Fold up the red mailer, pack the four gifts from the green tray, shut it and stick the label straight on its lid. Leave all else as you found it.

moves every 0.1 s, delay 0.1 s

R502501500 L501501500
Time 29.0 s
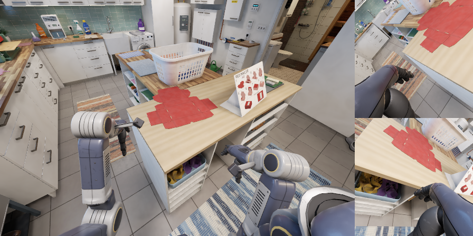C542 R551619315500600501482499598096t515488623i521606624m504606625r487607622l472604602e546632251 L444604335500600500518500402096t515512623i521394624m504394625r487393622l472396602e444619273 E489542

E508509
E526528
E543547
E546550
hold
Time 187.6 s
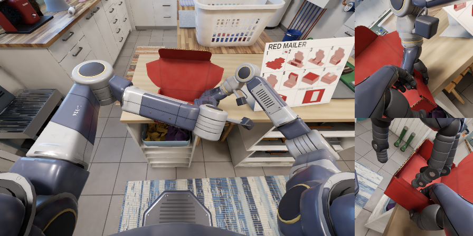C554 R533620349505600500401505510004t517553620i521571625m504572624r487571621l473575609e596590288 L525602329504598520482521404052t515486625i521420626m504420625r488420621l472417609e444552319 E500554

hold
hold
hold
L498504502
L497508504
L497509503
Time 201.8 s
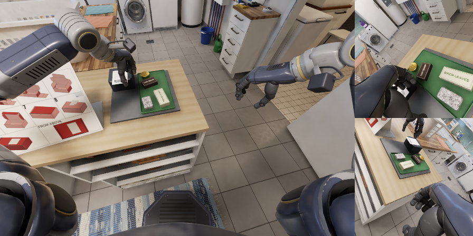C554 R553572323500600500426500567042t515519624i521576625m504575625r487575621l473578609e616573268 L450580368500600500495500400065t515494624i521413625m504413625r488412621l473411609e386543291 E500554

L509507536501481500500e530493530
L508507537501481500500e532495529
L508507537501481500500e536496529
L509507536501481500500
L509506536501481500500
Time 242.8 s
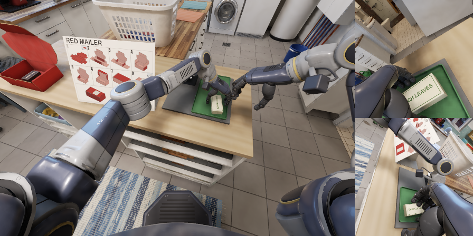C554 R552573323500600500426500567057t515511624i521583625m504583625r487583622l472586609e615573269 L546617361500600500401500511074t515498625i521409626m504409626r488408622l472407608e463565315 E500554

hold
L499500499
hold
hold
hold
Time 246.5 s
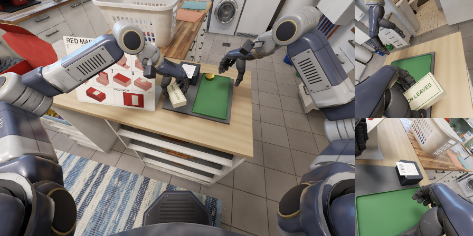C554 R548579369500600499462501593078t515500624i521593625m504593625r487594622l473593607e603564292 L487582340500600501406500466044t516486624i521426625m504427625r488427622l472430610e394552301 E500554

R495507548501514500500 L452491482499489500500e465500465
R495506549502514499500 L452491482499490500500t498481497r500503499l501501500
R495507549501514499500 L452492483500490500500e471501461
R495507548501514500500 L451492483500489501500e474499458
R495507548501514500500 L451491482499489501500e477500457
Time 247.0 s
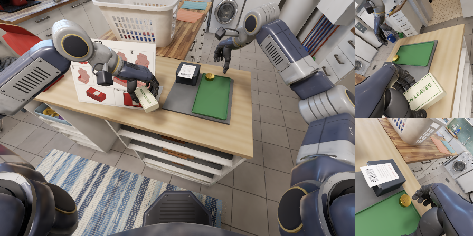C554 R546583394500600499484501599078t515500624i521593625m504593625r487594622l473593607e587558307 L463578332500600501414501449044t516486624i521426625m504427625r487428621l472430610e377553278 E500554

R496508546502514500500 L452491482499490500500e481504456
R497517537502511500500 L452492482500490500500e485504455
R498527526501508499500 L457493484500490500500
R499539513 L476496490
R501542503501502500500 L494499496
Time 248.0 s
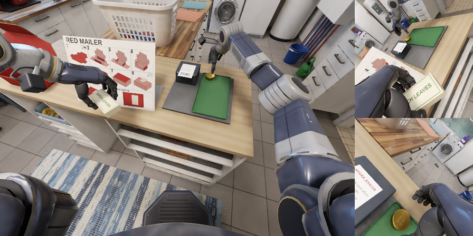C554 R544601414500600500505500600078t515500624i521593625m504593625r487594622l473593607e570561314 L438573324500600500425500433044t516486624i521426625m504427625r487428621l473430610e369555257 E500554

hold
L503500500
R502500498 L504500500
R502500498
hold
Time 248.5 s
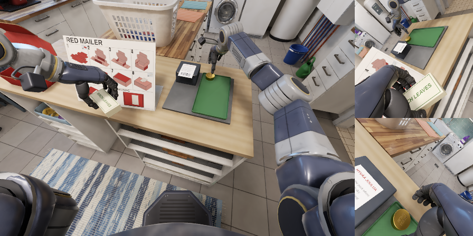C554 R545601414500600500505500600078t515500624i521593625m504593625r487594622l473593607e570561314 L439573324500600500425500433044t516486624i521426625m504427625r487428621l473430610e370555258 E500554

hold
R502516500
R503530502
R503531501 L501501499
R501523500
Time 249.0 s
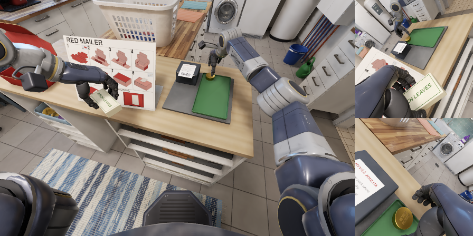C554 R545610415500600500505500600078t515500624i521593625m504593625r487594622l473593607e569565314 L439573324500600500425500433044t516486624i521426625m504427625r487428621l473430610e370555258 E500554

R501518498
R501513498e498502500
R501507498
hold
hold
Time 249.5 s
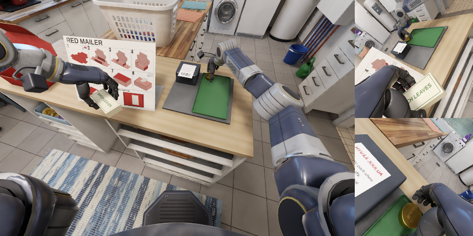C554 R545616415500600500505500600078t515500624i521593625m504593625r487594622l473593607e569568313 L439573324500600500425500433044t516486624i521426625m504427625r487428621l473430610e370555258 E500554

hold
Rt500507500i500495500m500495500r500496500l500490502
hold
Rt500507500i500495500m500495500r500496500
Rt500506500i500495500m500495500r500496500l500495500
Rt500506500i500495500m500495500r500496500l500496500
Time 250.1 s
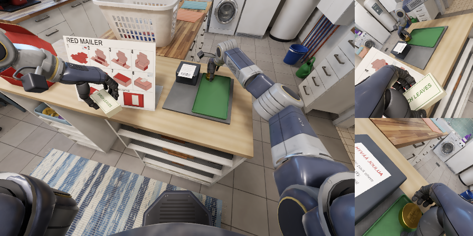C554 R545616415500600500505500600065t515508624i521587625m504588625r487590622l473582609e569568313 L439573324500600500425500433044t516486624i521426625m504427625r487428621l473430610e370555258 E500554

Rt500505500i500495500m500495500r500496500l499496500
Rt500505500i500495500m500495500r500495500l499496500
Rt500504500i500495500m500495500r500495500l500496500 Lt498481497m501508498r500502500l500501499
Rt500504500i500499500m500495500r500495500l500496500
Rt500504500m500495500r500495500l500495500
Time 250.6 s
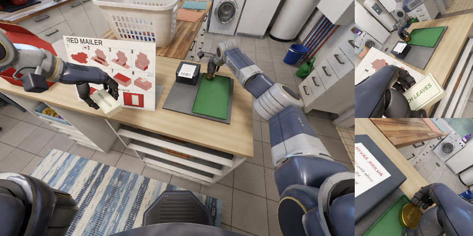C554 R545616415500600500505500600051t515515624i521582625m504580626r487582622l473576609e569568313 L439573324500600500425500433044t515486624i521426625m504427625r487427622l472430609e370555257 E500554

Rm500500499r500495500
Rt500504500r500495500l500495500
R501496498t500503500i500498500m500498499r500496500l500504500
R501487498t500508499i500494500m500495500
R500473499t501514497i499491499m500494499
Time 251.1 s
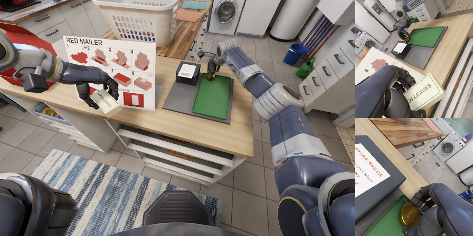C554 R546613415500600500505500600045t515520624i521580625m504579625r487576622l472575609e569567313 L439573324500600500425500433044t515486624i521426625m504427625r487427622l472430609e370555257 E500554

R500459499t501516497i499490499m500494499r500497500l500500499
R500452496500499500500t501513497i500492499m500494499r500496500l500497500
R501514498500500500500t499496502i500497501m500497501r500494500l500495500
Rt499494503i501498501m500497501r500494500l500494500
Rt499494503i500497501m500497501r500494500l500495500
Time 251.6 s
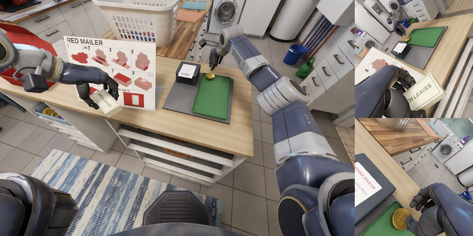C554 R546609415500600499505501600026t515530623i521570625m504572625r487569622l472571609e569565314 L439573324500600500425500433044t515486624i521426625m504427625r487427622l472430609e370555258 E500554

Rt500500501i500495500m500496500r500494500l500495500
Rt500503500i500495500m500496500r500494500l500495500
Rt500504500i500494500m500495500r500494500l500495500
Ri500495500m500496500r500494500l500495500
Rt500503500i500494500m500496500r500494500l500495500
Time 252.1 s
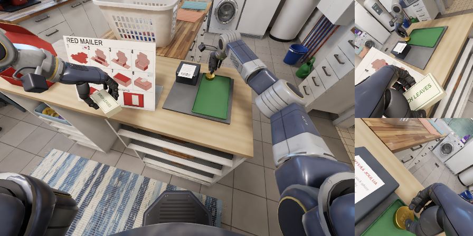C554 R546608415500600500505500600016t515532624i521562626m504565625r487559622l472563609e569565314 L439573324500600500425500433044t515486624i521426625m504427625r487427622l472430609e370555258 E500554

Rt500503500i500494500m500495500r500494500l500495500 Lt500481497i499508499
Rt500504500i500494500r500494499l500495500
R500500498t500504500i500494500m500495500r500494499l500495500
Rt500504500i500494500m500495500l500495500
Rt499504500i500495499m500495500r500498500l500495500
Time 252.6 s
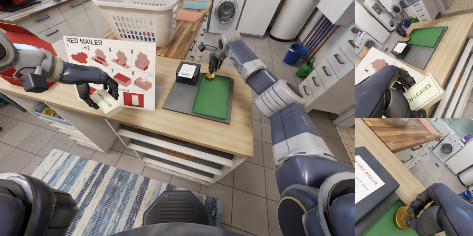C554 R545608415500600500505500600003t516537624i521553626m504557625r487551621l472555609e569565314 L439573324500600500425500433044t515486624i521426625m504427625r487427622l472430609e370555258 E500554

Rt499496500i500504500m500503500r500509500l500505500
Rt500486500i500517500m500513500r500520501l501513500
Rt500478500i500524501m500522500r500523501l500521501
Rt500474500i500524500m500524500r501523500l499525501
Rt500474500i500528499m500524500r500524500l500525498 Li500509499r500503499l499500501
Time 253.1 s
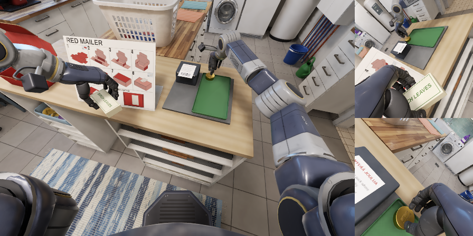C554 R545608415500600500505500600050t515514625i521577626m504580625r488578622l471580611e569565314 L439573324500600500425500433044t515486624i521426625m504427625r487427622l472430609e370555258 E500554

Ri500520499m500517500r500518500l500517497
Rr500512499l501509498
Rr500505499l501503499
Rl501501500 Ll500502500
Rl500503499
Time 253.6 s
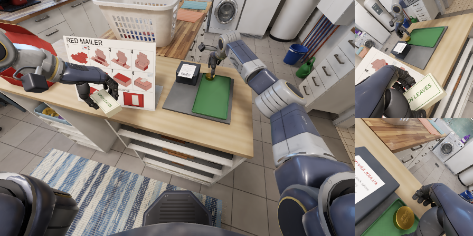C554 R545608415500600500505500600079t515500624i521594625m504593625r487594621l473594607e569565314 L439573324500600500425500433044t516486624i521426626m504427625r487428621l472430610e370555258 E500554

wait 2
R501502498
R500510498 Lr500502500l501500500
R500518498
R500519498
R501515497
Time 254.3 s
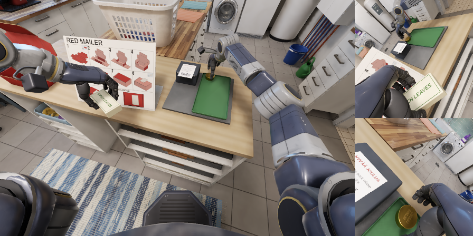C554 R545613415500600500505500600079t515500624i521594625m504593625r487594621l472596607e569568313 L439573324500600500425500433044t516486624i521426626m504427625r487427622l472430610e370555258 E500554

R500508491e508503497
R500503486
R500501483
R501501483
R500501484
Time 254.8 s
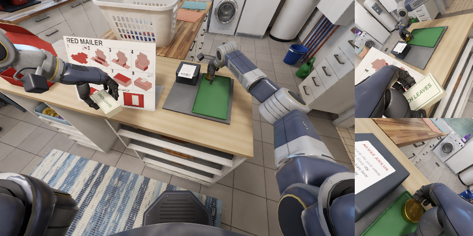C554 R545616409500600500505500600080t515500624i521594625m504596625r487594621l472596607e576571310 L439573324500600500425500433044t516486624i521426626m504427625r487427622l472430610e370555257 E500554

R500502486
R500505492i500499500m500497500
R501508498
R501508499m500496500
Ri500498501
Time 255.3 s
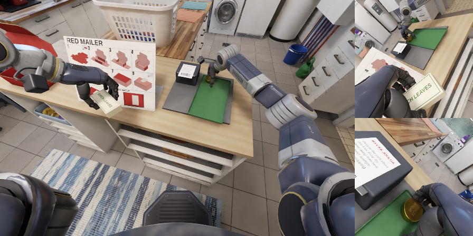C554 R545617406500600502505498600080t515500624i521595625m504595625r487594621l472596607e579573309 L439573324500600500425500433044t516486624i521426626m504427625r487427622l472430610e370556258 E500554

hold
Rm501496500
R501508499
R502507504
R502507509
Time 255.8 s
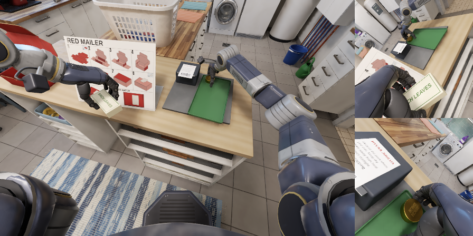C554 R545616407500600502505498600077t515500624i521591626m504593625r487594621l472596607e579573309 L439573324500600500425500434044t516486624i521426626m504427625r487427622l472430610e370556259 E500554

R503506512m500499500
R503505512i500503499m500502500
R502498507
R501491501
R500492498
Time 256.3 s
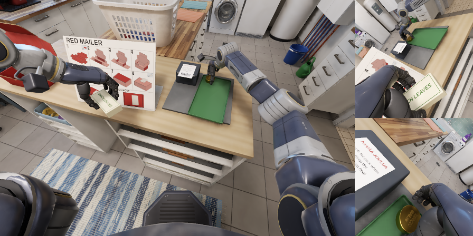C554 R546616411500600500505500600078t515500624i521593625m505593625r487594621l472596607e573570311 L439573324500600500425500433044t516486624i521426626m504427625r487427622l472430610e370555257 E500554

R500497497
R500501493
R500502487
R499501484e515502493
R499500484
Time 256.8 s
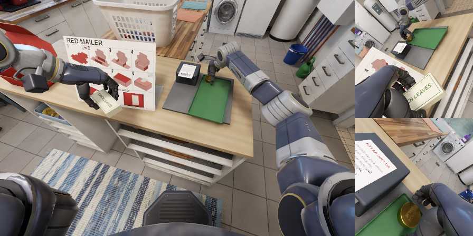C554 R545615406500600500505500600078t515500624i521593625m505593625r487594621l472596607e578571309 L439573324500600500425500433044t516486624i521426626m504427625r487427622l472430610e370555257 E500554

R500500490
hold
hold
R500501499500499500500
hold
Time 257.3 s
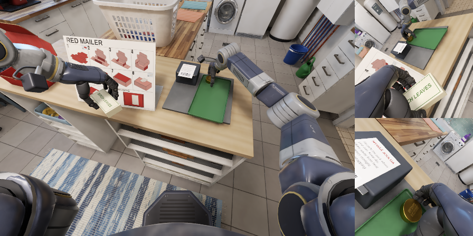C554 R545615405500600500505500600078t515500624i521594625m505593625r487594621l472596607e580572308 L439573324500600500425500433044t516486624i521426626m504427625r487427622l472430610e370555258 E500554

hold
R500500494
R500500489
R500500487
R500500487
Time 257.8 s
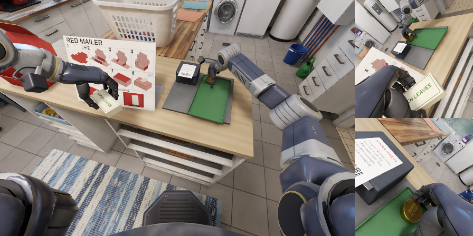C554 R544615401500600500504500600079t515500624i521594625m505593625r487594621l472596607e583573306 L439573324500600500425500433044t516486624i521426626m504427625r487427622l472430610e370555258 E500554

hold
R500501497
hold
hold
R501503499
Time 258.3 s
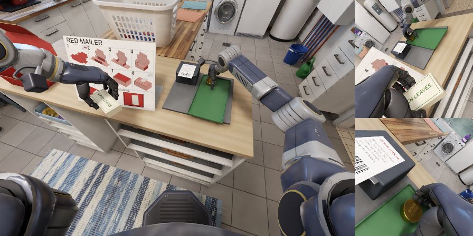C554 R544615400500600500504500600079t515500624i521594625m505593625r487594621l472596607e584574305 L439573324500600500425500433044t516486624i521426626m504427625r487427622l472430610e370555258 E500554

R501505500
R501507500
R501506500
R501504499
hold
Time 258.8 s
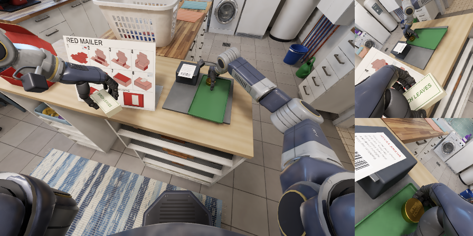C554 R544618400500600500504500600079t515500624i521594625m505593625r487594621l472596607e583575305 L439573324500600500425500433044t516486624i521426626m504427625r487427622l472430610e370555258 E500554

hold
hold
R500501503t500505500i500494500m499495500r500495500l500496502 Lt498481497m500508497r501503499
R500501506
Ri500494500m500495500r500495500
Rt500504500i500494500m500495500r500495500l500495501
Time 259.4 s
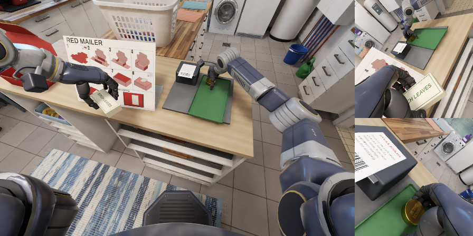C554 R544618402500600500504500600069t515504624i521588625m504589625r487589621l472592608e582574306 L439573324500600500425500433044t515486624i521427626m504427625r488428622l472430610e370555258 E500554

R501500499t500504500i500494500m500495500r500495500l500493501
R501498499t500504500i500494500m500495500r500495500l500494501
R501491499t500504500i500494500m500495500r500495500l500495500
R500481499t500504500i500495500m500495500r500495500l500496500
R500466499t500504500i500495500m500495500r500495500l500496500
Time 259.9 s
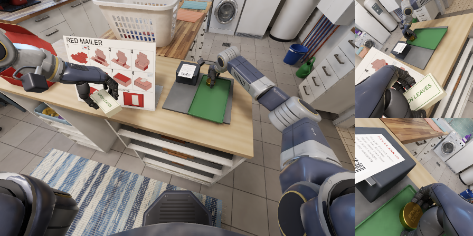C554 R545615402500600500504500600057t515509624i521580625m504582625r487583621l473583609e582573307 L439573324500600500425500433044t515486624i521427626m504427625r488428622l472430610e370555258 E500554

R500455498t500504500i500495500m500495500r500495500l500496500e501474506
R501452494500499500500t500504500i500496500m500495500r500495500l500496500
R502457487500496500500t500504500i500496500m500495500r500495500l500496500
R504470472500491500500t500505500i500496500m500495500r500495500l500496500
R507482457500487500500t500505500i500496500m500495500r500495500l500496500e532501480
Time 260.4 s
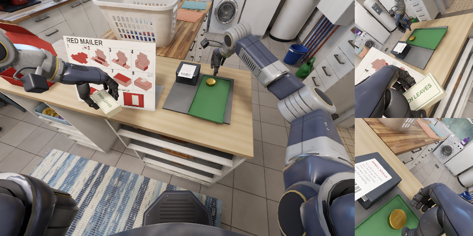C554 R545592396500600501498499600042t515516624i521572625m504573625r488574621l473576609e588564306 L439573324500600500425500433044t515486624i521427626m504427625r488428622l472430610e370555257 E500554

R508488449499484500500t500505500i500496500m500495500r500495500l500496500
R507488448499483500500t500505500i500496500m500495500r500495500l500496500
R506488448499484501500t500505500i500496500m500495500r500495500l500495500
R506489448499484501500t500505500i500496500m500495500r500495500l500495500e524505474
R506489449499483500500t500505500i500496500m500495500r500495500l500495500
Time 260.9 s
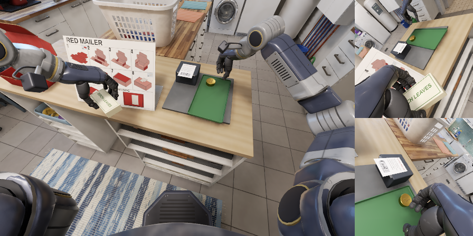C554 R548585372500600501472499596029t515523625i521567625m504566625r488567621l473570609e604568291 L439573324500600500425500433044t515486624i521427626m504427625r488428622l472430610e369555258 E500554

R507488449499483500500t500505500i500496500m500495500r500495500l500495500
R507489449499484500500t500505500i500496500m500495500r500495500l500495500
R506489448499484501500t500505500i500496500m500495500r500495500l500495500e515506474
R506488448499484501500t500505500i500496500m500495500r500495500l500494500e514502475
R506488449499483500500t500505500i500496500m500495500r500495500l500494500e512503477 Lt499481497r500502500
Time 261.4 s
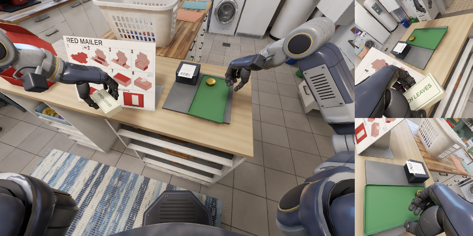C554 R551578344500600501444499583015t515530625i521561625m504559625r488559622l472563609e613572276 L439573324500600500425500433044t515486624i521427626m504427625r488428622l472430610e369555258 E500554

R506488449499483500500t499505500i500496500m500495500r500495500l500494500e509504479
R506489453499485500500t499505500i500496500m500495500r500495500l500494500e507504481
R504494470499490500500t500506500i500495500m500495500r500495500l500495500e504502489
R501499489t500506500i500495500m500497500e501499498
Rt500506500i500495500
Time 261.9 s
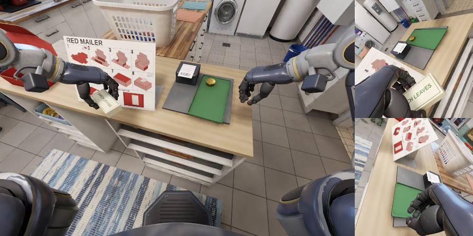C554 R553573323501600501426500567000t515538625i521554625m504551625r487552622l472554610e616574268 L439573324500600500425500434044t515486624i521426626m504427625r487427622l472430610e369555258 E500554

Rt500503499i500498500m500499500
Rt501508497i500496498m500498499
Rt501514495i499492497m500496498
Rt502518493i499490496m500496497
R499502511500502501500t502511496i499495498m500500499r500504501l499503501
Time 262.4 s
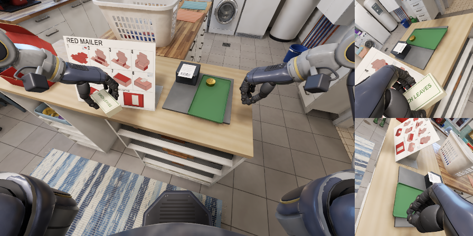C554 R553573323500600500426500567000t515544624i521552626m504549625r488551622l472553609e616573268 L439573324500600500425500433044t515486624i521426626m504427625r487427622l472430610e369555258 E500554

R496506533500505501500t501489502i500513502m500513502r499518503l497515503
R494510548500506500500t501466502i501529502m499534503r499536501l497531501
R493511553500507499500t500459502i501538500m500541501r500536499l499533498e489490528
R493510553501507500500t500466499i500529498l503526495e487489528
R493510552501507500500i499516498m501515498r501512498e485491528
